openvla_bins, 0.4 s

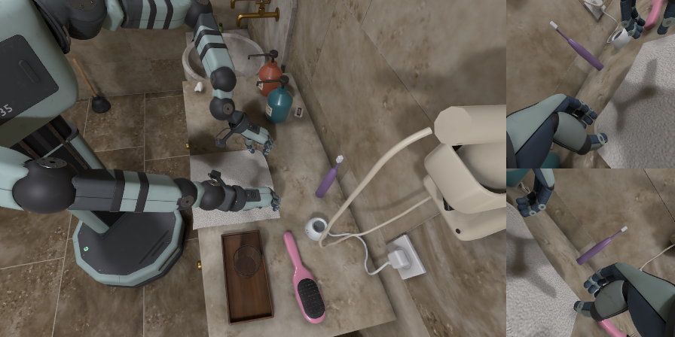R 37 101 750, 29 45 84, 94 -32 -15, 25, tips 13 21 105, 18 58 105, 4 58 105, -10 59 103. L 18 -56 857, 5 53 84, -99 -8 11, 27, tips 12 -20 104, 17 -59 105, 3 -59 105, -11 -60 102. Camera 737, 7 -53 -84

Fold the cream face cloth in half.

102 119 101 128 126 129 95 128 127 128 128 129 128 128 129 128 128 129 128 103 117 98 125 146 141 105 128 131 128 128 125 128 128 125 128 128 125 128
